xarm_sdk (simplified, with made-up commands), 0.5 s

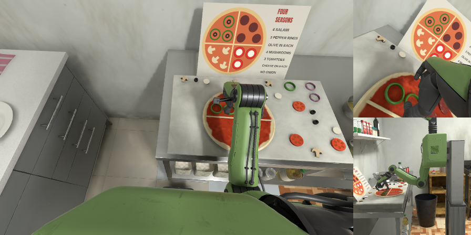R 503 -162 998, 0 0 -100, 100 -3 0, 37, tips 15 11 113, 15 82 114, 6 44 74, -10 40 66. Camera 114 4 1583, 47 3 -88, 7 -100 0
arm.set_servo_cartesian([503.2, -162.1, 998.0, 179.9, -0.2, 88.2])
arm.set_gripper_position(325)
arm.move_thumb(14.8, 11.2, 113.1)
arm.move_index(15.1, 82.1, 113.7)
arm.move_middle(6.3, 43.7, 74.3)
arm.move_ring(-10.0, 40.0, 65.8)

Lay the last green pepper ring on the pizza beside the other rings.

arm.set_servo_cartesian([526.6, -214.5, 1001.7, 179.9, -0.1, 77.7])
arm.set_gripper_position(326)
arm.move_thumb(14.4, 11.0, 113.2)
arm.move_index(15.1, 82.1, 113.8)
arm.move_middle(6.3, 43.7, 73.9)
arm.move_ring(-10.0, 40.0, 65.9)
